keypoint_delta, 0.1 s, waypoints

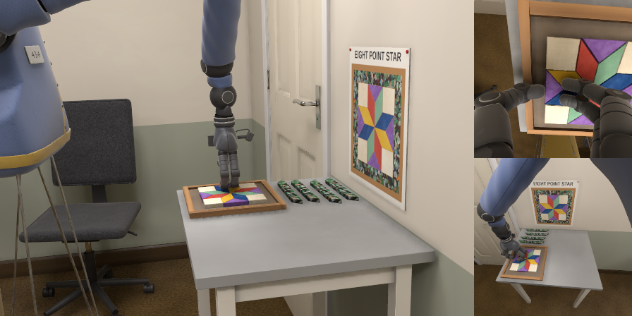R -47 422 1475, 0 100 0, 17 0 -99, 25, tips 0 -25 159, 15 23 160, -15 23 160. Base. Camera 446, -1 22 97, 100 4 0

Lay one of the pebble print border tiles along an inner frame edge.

R499492499501500505502500496t500499500i500500500m500500500 B500500500
